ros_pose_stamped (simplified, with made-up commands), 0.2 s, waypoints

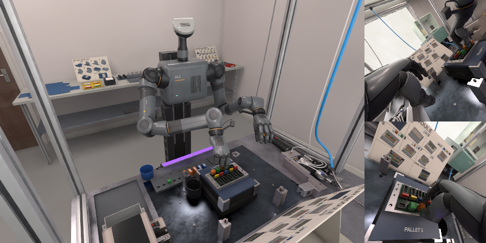R 603 -53 130, 4 -1 -100, 96 -28 4, 1, tips 17 34 123, 24 58 125, 6 45 63, -14 43 56. L 549 205 163, 42 -20 -88, -81 35 -47, 55, tips 17 -11 124, 27 -82 125, 6 -83 125, -16 -84 121. Base. Camera 1126 -445 692, -82 33 -47, 38 92 -3
right_pose: {position: {x: 0.6035, y: -0.0529, z: 0.1299}, orientation: {x: 0.799, y: 0.601, z: 0.013, w: 0.018}}
right_gripper: {position: 0.0012}
right_thumb: {thumb_x: 0.0167, thumb_y: 0.0336, thumb_z: 0.1231}
right_index: {index_x: 0.0245, index_y: 0.0578, index_z: 0.1247}
right_middle: {middle_x: 0.0056, middle_y: 0.0448, middle_z: 0.0635}
right_ring: {ring_x: -0.0136, ring_y: 0.0431, ring_z: 0.0564}
left_pose: {position: {x: 0.5493, y: 0.2047, z: 0.1631}, orientation: {x: -0.532, y: 0.811, z: -0.207, w: 0.125}}
left_gripper: {position: 0.0551}
left_thumb: {thumb_x: 0.0169, thumb_y: -0.0111, thumb_z: 0.1239}
left_index: {index_x: 0.0268, index_y: -0.0824, index_z: 0.1248}
left_middle: {middle_x: 0.0056, middle_y: -0.0830, middle_z: 0.1246}
left_ring: {ring_x: -0.0159, ring_y: -0.0835, ring_z: 0.1211}
base: {forward: 0.0000, left: 0.0000, turn_left: 0.000}

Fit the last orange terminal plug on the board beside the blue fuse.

right_pose: {position: {x: 0.6036, y: -0.0528, z: 0.1281}, orientation: {x: 0.799, y: 0.601, z: 0.013, w: 0.018}}
right_gripper: {position: 0.0003}
right_thumb: {thumb_x: 0.0217, thumb_y: 0.0512, thumb_z: 0.1168}
right_index: {index_x: 0.0235, index_y: 0.0399, index_z: 0.1167}
right_middle: {middle_x: 0.0056, middle_y: 0.0449, middle_z: 0.0635}
right_ring: {ring_x: -0.0135, ring_y: 0.0432, ring_z: 0.0564}
left_pose: {position: {x: 0.5491, y: 0.2047, z: 0.1631}, orientation: {x: -0.532, y: 0.811, z: -0.207, w: 0.125}}
left_gripper: {position: 0.0552}
left_thumb: {thumb_x: 0.0170, thumb_y: -0.0109, thumb_z: 0.1239}
left_index: {index_x: 0.0266, index_y: -0.0833, index_z: 0.1248}
left_middle: {middle_x: 0.0056, middle_y: -0.0827, middle_z: 0.1247}
left_ring: {ring_x: -0.0163, ring_y: -0.0839, ring_z: 0.1211}
